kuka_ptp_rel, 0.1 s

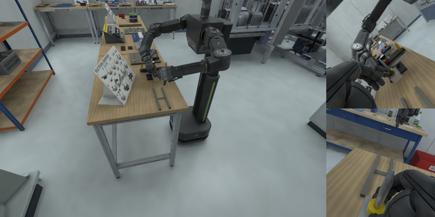R joints 79 12 -99 77 120 -49 -24, 447 112 978, -40 6 -91, 16 99 0, 19, tips 12 24 104, 21 55 105, 5 56 105, -9 36 47, -18 35 42. L joints 84 77 -93 82 147 -80 -95, 445 355 1070, 0 -34 -94, -1 94 -34, 52, tips 13 -7 105, 20 -71 106, 6 -72 105, -9 -34 55, -18 -33 50. Torso joints 805. Base. Camera 655 1177 1595, -19 -71 -67, -97 24 2

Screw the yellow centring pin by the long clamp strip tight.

R: GRIP(4.3)
L: GRIP(52.1)
